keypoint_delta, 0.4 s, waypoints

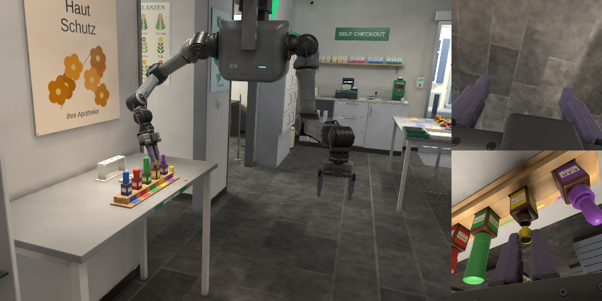R -318 462 1663, 32 91 -25, 63 0 78, 16. L 400 448 1217, 0 100 0, -96 0 29, 94. Base. Camera 1473, 1 24 97, 100 -3 0

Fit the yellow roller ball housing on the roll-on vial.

R500503500510500513490500488 L500500500 B500500500
